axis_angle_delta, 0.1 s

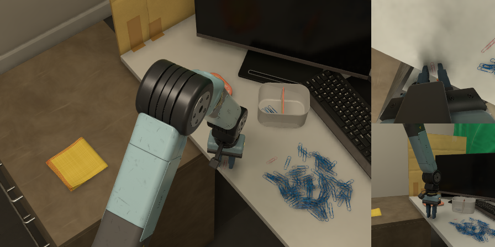R 689 237 762, 0 0 -100, 66 -75 0, 25. Camera 123 -432 2281, 30 46 -83, 81 -59 -3

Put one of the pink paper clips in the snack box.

position: 0.0 0.0 0.0; gripper: 0.0
